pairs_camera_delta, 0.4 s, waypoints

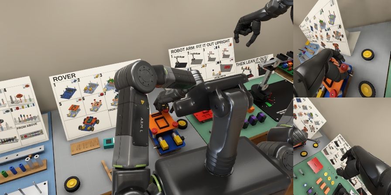R 386 -224 813, -1 77 64, -67 -48 56, 17, tips 15 24 124, 15 69 126, 6 44 74, -10 40 66, -21 40 59. L 91 56 956, 0 77 64, 95 20 -24, 35, tips 15 -21 125, 24 -72 125, 6 -72 125, -10 -40 66, -21 -39 60. Base. Camera 758, 0 -77 -64

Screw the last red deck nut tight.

R: position x=+0 y=+0 z=+0 grip=+1 thumb thumb_x=+0 thumb_y=+0 thumb_z=+1 index index_x=+0 index_y=-1 index_z=+0 middle middle_x=+0 middle_y=+0 middle_z=+0 ring ring_x=+0 ring_y=+0 ring_z=+0 little little_x=+0 little_y=+0 little_z=+1 | L: position x=+0 y=-1 z=+0 rotation rx=-0.1 ry=-0.2 rz=-0.1 grip=-10 thumb thumb_x=+0 thumb_y=-6 thumb_z=+0 index index_x=+0 index_y=+5 index_z=+0 middle middle_x=+0 middle_y=+5 middle_z=+0 ring ring_x=+0 ring_y=+0 ring_z=+0 little little_x=+0 little_y=+0 little_z=+0 | base forward=+0 left=+0 turn_left=+0.0
